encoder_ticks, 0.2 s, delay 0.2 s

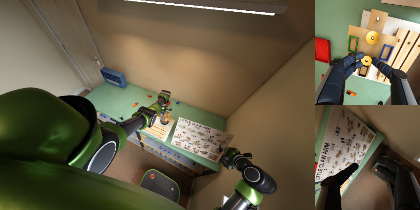R joints 17 -20 142 35 -83 129, 400 -242 1151, 26 -1 -97, -75 -63 -19, 41, tips 0 -30 145, 12 28 147, -12 29 147. L joints 4 40 35 3 -108 5, 624 251 945, 11 1 -99, -98 -14 -11, 14, tips 0 16 145, 12 -15 146, -12 -15 146. Torso joints 826. Base. Camera 100 34 1824, 54 28 -79, 46 -89 0
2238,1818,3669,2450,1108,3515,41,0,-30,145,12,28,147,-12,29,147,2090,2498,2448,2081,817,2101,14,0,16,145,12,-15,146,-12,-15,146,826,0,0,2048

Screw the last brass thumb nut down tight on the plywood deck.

2237,1819,3669,2449,1108,3516,42,0,-29,145,12,29,147,-12,29,147,2053,2462,2513,1798,878,1579,0,0,0,138,12,-3,142,-12,-3,142,826,0,0,2048
